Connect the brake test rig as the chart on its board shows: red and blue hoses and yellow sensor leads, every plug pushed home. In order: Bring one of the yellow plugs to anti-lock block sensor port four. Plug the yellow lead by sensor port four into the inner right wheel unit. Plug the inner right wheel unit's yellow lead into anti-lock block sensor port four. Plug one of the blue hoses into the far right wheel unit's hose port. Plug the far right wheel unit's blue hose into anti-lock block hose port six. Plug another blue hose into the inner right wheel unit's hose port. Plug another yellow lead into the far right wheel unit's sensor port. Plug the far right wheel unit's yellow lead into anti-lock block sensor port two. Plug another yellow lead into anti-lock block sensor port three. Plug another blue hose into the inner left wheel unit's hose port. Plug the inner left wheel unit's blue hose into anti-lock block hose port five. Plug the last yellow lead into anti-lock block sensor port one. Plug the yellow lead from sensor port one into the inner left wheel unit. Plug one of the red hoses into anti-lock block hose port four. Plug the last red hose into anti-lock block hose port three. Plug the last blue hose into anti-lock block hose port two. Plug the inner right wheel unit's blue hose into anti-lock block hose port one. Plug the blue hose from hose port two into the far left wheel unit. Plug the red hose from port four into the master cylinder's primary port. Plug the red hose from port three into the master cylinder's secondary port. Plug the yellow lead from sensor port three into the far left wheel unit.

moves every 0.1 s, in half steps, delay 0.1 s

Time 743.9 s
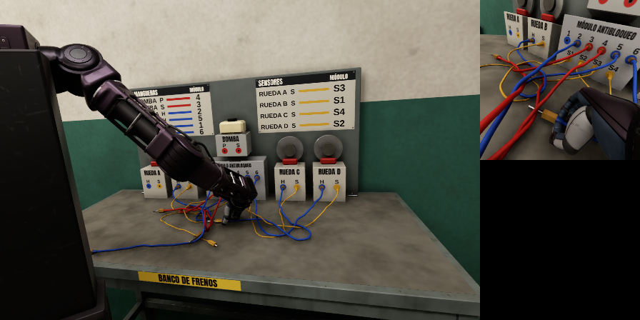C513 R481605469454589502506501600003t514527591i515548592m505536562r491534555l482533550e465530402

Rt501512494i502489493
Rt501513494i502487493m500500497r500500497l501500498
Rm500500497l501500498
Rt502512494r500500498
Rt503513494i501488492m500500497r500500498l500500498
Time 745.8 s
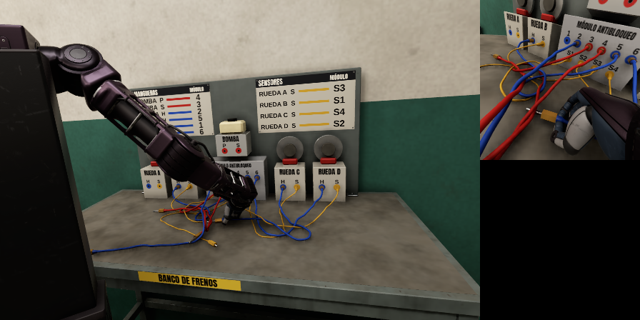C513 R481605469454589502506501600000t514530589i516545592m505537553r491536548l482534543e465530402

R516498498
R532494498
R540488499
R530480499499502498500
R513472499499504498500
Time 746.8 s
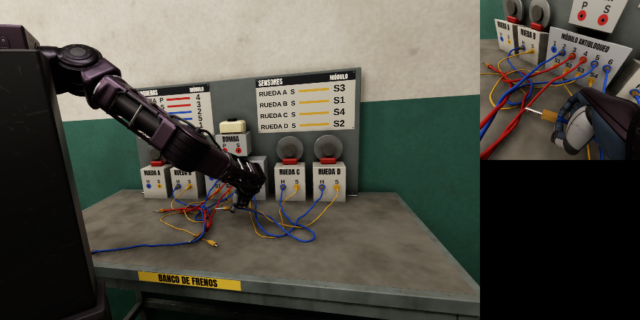C513 R489593468455589504511501599000t513530589i516545592m505537553r491535548l482534543e469524398

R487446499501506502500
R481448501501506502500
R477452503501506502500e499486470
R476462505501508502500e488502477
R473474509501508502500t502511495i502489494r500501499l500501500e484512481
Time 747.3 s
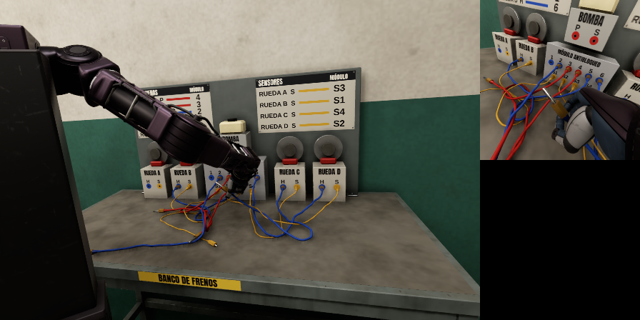C513 R486580468454589507516501599000t514534588i516541590m505537553r491535548l482534543e471517389

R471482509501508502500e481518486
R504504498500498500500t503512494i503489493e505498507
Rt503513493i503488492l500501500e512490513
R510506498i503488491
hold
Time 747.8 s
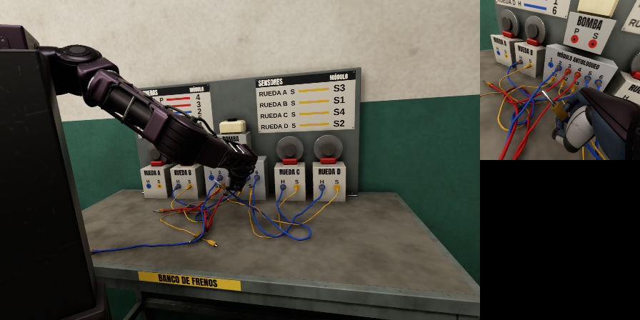C513 R485579468454588508518501598000t514534589i516541591m505537553r492536547l482535543e470518387

Rt503514492
hold
R498506496499496498500
R499514492499492498500
R500522489499490498500
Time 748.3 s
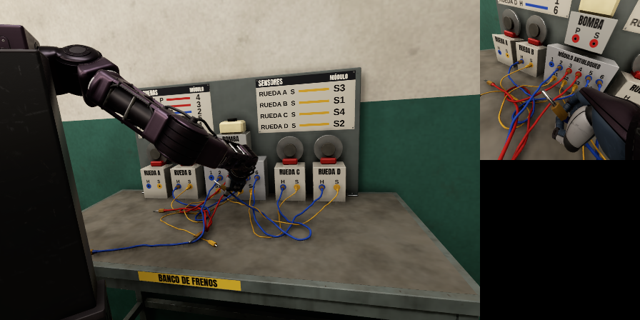C513 R485580467454589507516501599000t514534590i516541591m505537553r492536547l481535543e470518387

R500526485500486500500
R502528484499486498500
R501530487499486498500
R501532487499486498500t502511494i502490493
R498532486499486498500t502510495i502491494
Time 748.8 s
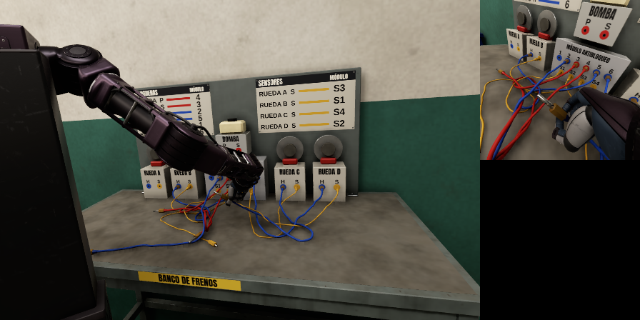C513 R486587464454589501505501600000t514534590i516541591m505537553r492536547l481535543e469522391

R498530486501486497500i502491493
R498530486501486497500t503511493i503489491
R498532486500488496500t503513492i503487490
R497532488498488496500
R497532488498488496500
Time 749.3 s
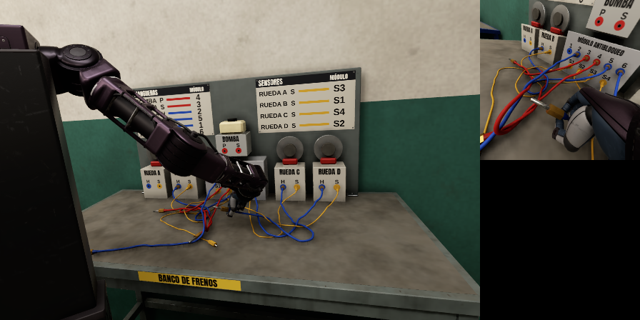C513 R486596460456590497493500600000t514534590i516541591m505537553r492536547l481535543e467526395

R497530488499490498500
R496524491499492498500t502509495i502491493
R498516494499494498500t502506497i502494496
R497508497
R497502499
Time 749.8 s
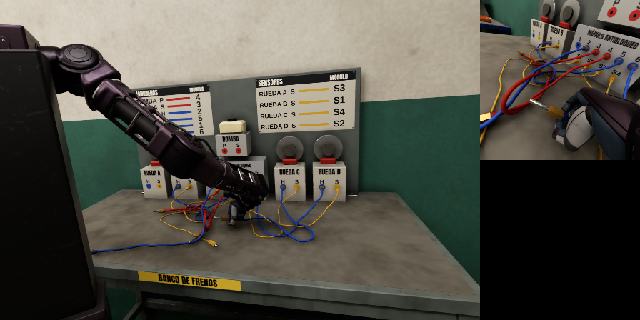C513 R486602457458590493486501599000t514534590i516541591m505537553r492536547l481535543e466528400

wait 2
R496500502
R494504502
R494508502
R494508502
R496508502
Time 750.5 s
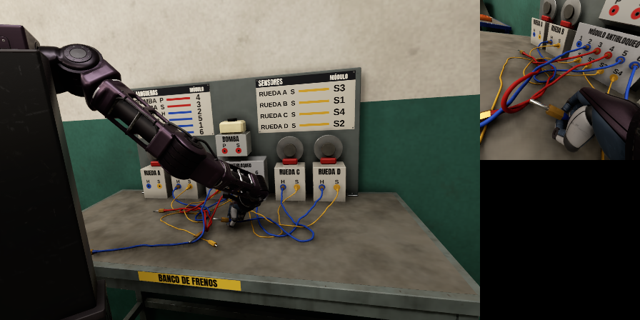C513 R486603458458590493486501599000t514534590i516541591m505537553r492536547l481535543e466529401

Rt502508496i502492495
R496504502t502509495i502491493
Rt502510494i502490492
Rt503512493i503489491
R498498501t503513492i503487490
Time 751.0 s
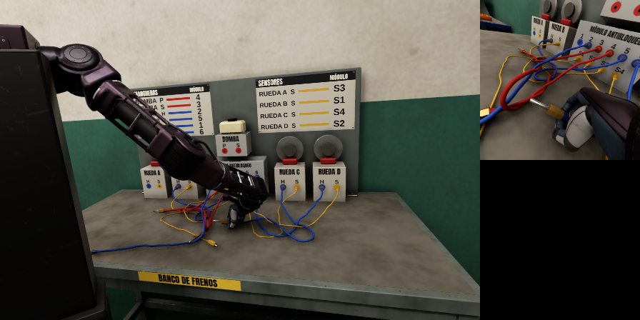C513 R485605458458590493486501599000t514534590i516541591m505537553r492536547l481535543e466530402

hold
hold
Rt503512493i503488491
Rt502504497i501498496m500499502r500500501l501499502
Rt501493500i499511499m500499506r500499504l501497503
Rt501486501i498517500r500498508l501498506
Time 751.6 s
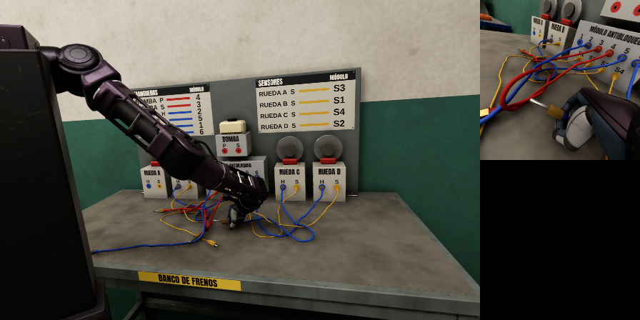C513 R485605458458591493486501599000t514534590i516541591m505537553r492536547l482535543e466530402

Rt500486502i498515501m500500506r500498507
Ri498511500m500500504l500500503
Rm500500505
Ri500501500m500500503l500500501
Rm500500501
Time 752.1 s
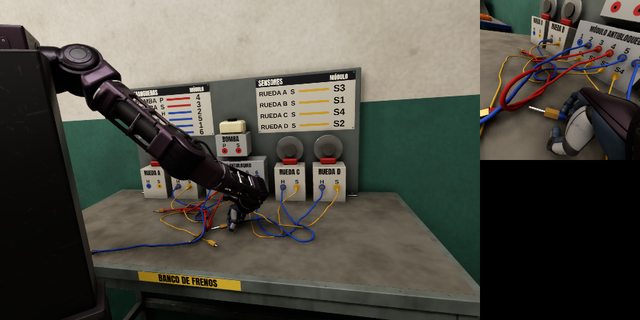C513 R485605458458590493486501599015t514521591i514560591m505536561r492534555l482533549e466530402

hold
Ri500499500
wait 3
R497498503501496502500t500501500i500499500
R498498505501492502500t501506498i501494498m500500499r500500499l500500499
R497496508501492502500t501511496i502489496m500500497r500500497l500500498
R497496508500492500500t501514494i502487494
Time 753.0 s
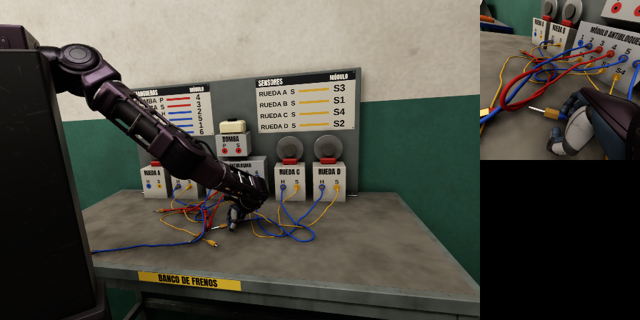C513 R485604458457590492483500599013t514521590i514558591m505536562r492534555l482533550e466530404

R497496508501492502500t501511496i502491496m500500497l501500498
R496498506501492502500t499493502i498507504m500500502r500500502l500500502
R498498505t499490503i498508504m500500502r500500502l500500501
Rt500489503i498510504m500500503
Rt500495502i499503501r500500501l500500501
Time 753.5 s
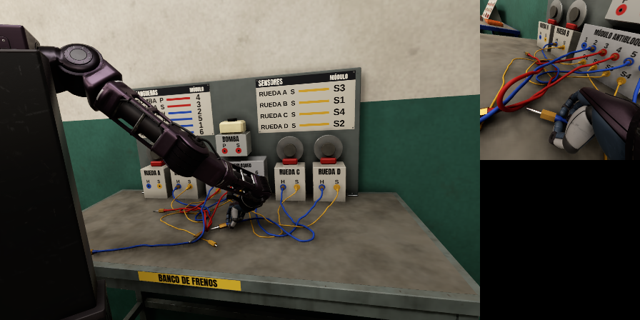C513 R485604460457590490477499597007t514526589i515554591m506536561r492534554l482533549e467529408

Rt500500501r500500501
Ri500498499
R496498502t500505500i501494500
R494498502
R493500505i501495500
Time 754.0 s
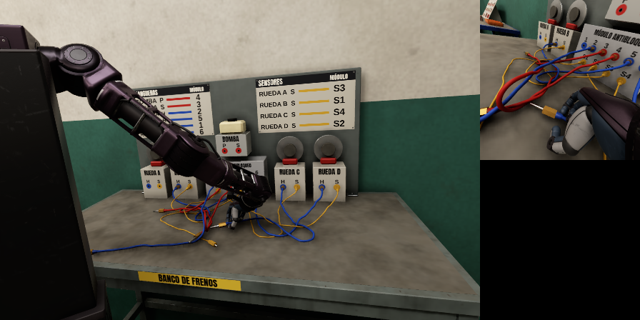C513 R485604460457590490477499597012t514522591i514557592m506536562r492534555l482533550e467529408

R491500506i500494500
R491498504t500501500i500494500
Ri500494500
Rt500497499i501494499
Ri501494499
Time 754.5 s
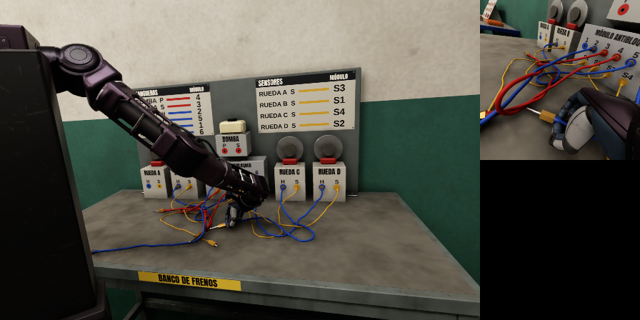C513 R484604461457590490477499597003t514526591i515548592m506536562r492534555l482533550e467530407

Rt501504498i501496497
Rt501511496i501492494m500500498r500500498l500500498
Rt502517493i503489491m500500497l501500498
Rr500500497
Rt502512494i498491494m500500497l501501498
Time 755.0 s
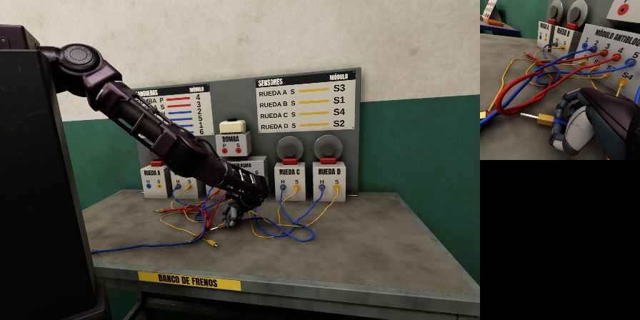C513 R484604461457590490477499597001t514526591i520544591m506536561r492534554l482533549e467530407

Rt502508497i500494497m500500497r500500498
Rt502507497r500500498l500500498
Rm500500497r500500498l500500498
Ri501493497r500500498
hold
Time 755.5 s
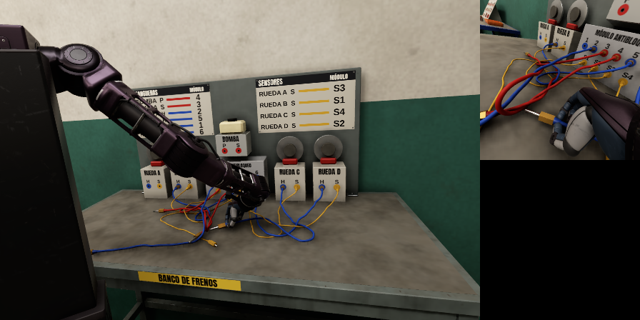C513 R484604461457590490477499597001t514527590i516544591m506536557r492534551l482533546e467530407

Rm500500498r500500498l500500498
hold
hold
R496492502t501508497m500501499r500501499l500501499
R496484502
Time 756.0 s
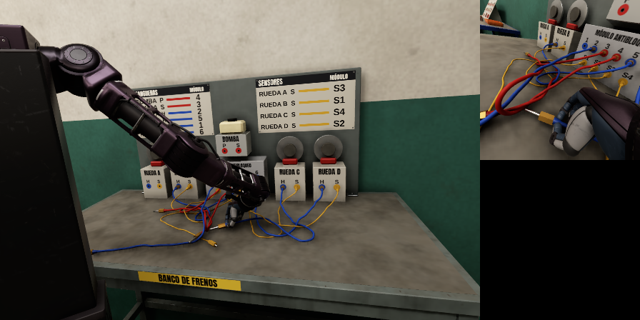C513 R484604461457590490477499597001t514527591i516544592m506537554r492534548l482534544e467530407

R496474500498502505500
R496468500496504510500
R494466502496508512500t502509496r499501499l500501500
R493466505497512510500
R488466507499514507500
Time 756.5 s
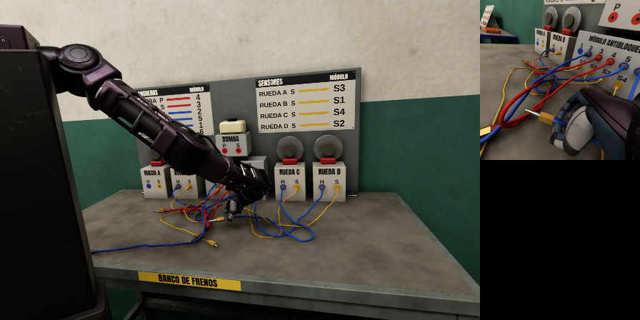C513 R484597461451586490481500598001t514527591i516544592m506537553r492535547l482535543e468527404

R486466508499514507500
R482468509499514507500
R479470511500512506500e501488476
R481476512500510504500
R486484508500508504500
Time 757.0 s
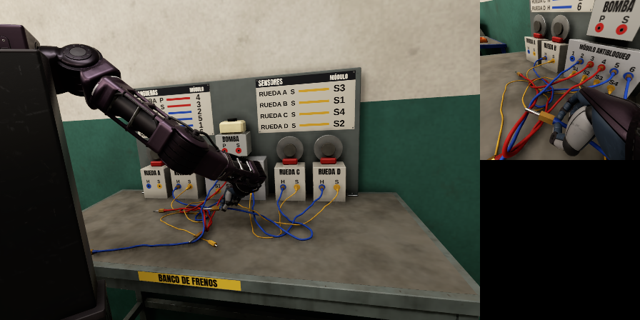C513 R481590463445584495491501600001t514527591i516544592m506537553r491536547l482535543e468525397

R491492506
R494496502
hold
hold
R489496505500504500500
R481494508500506500500
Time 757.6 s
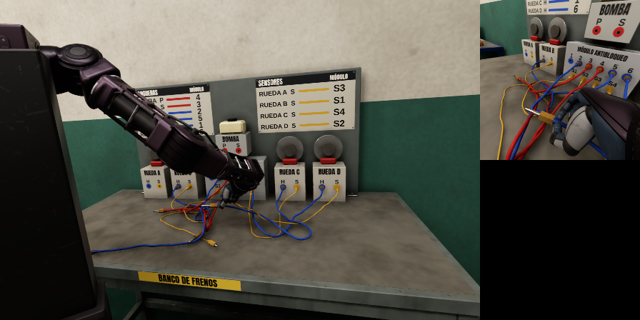C513 R479588464444582497495501600001t514527591i516544592m506537553r491536547l482535543e468524395

R472490511500510500500
R466490516500512500500
R463488519501514502500
R463486519503514501500
R462486518502514499500
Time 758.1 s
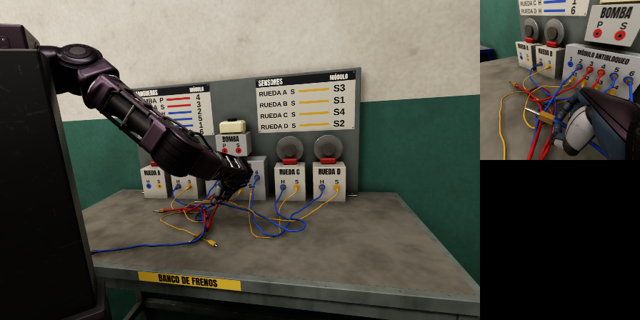C513 R472585468443582502505500600001t514527591i516544592m506537553r491536547l482535543e466524390

R462486518500512500500i502492495
R462488518501512502500t502511495i502490494r500501500
R462488518501514502500t502512494i502489493
R463488519501514502500t502514493i503488492
R463486519501514502500t502512494i502489493
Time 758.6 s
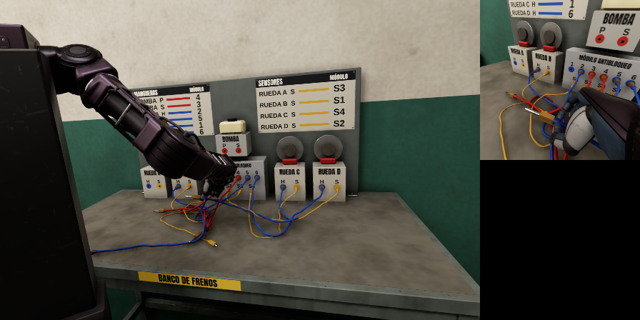C513 R463582472443582510517500599001t514527591i516544592m506537553r491536547l482535543e464524386

R470488516500512500500t501508496i501492495m500501499r500500499
R477492512500508500500
R486494508e504496500
Rt502509496e505496502
hold
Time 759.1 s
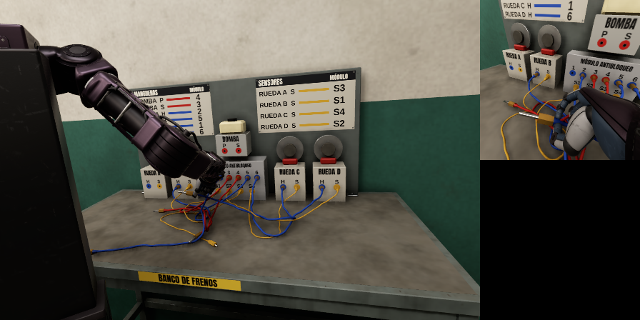C513 R458580475444581514524500597001t513527591i519544592m506538552r491536547l482536543e465523385

hold
hold
R493500503499504498500
R485500506499510498500
R477498512497516499500
R470498516497518499500
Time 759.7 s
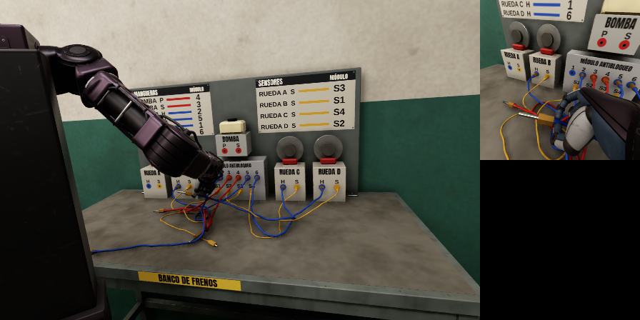C513 R457580476444582515527500596001t513527591i519543592m506538552r491536547l482536543e465523384

R467496520497520499500
R470496521497522499500
R471496520497522499500
R473496519497522499500
R473496519497522497500
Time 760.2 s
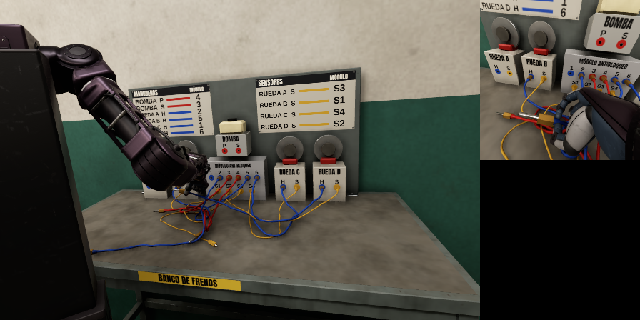C513 R450580480448582523543502590001t513527591i519543592m506538552r491536547l482536543e457530383

R475498519497522497500e454538510
R475498519497522497500e463530511
R475496519499522498500i498493496e468526513
R476496521499522498500i498493495e467524514
R476496521500522496500i498493496e468524517
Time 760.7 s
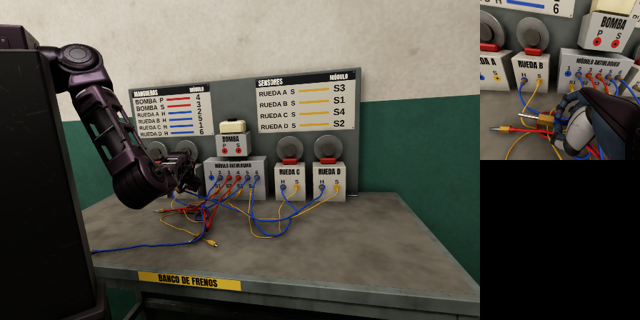C513 R445579485455584530560503580001t513527591i519543592m506538552r491536547l482536543e445540385

R477498522500522496500e469522519
R479498522500522496500e471522520
R481498523499522498500e473520524
R480498521499520498500e476518525
R483498518501518497500e480514521
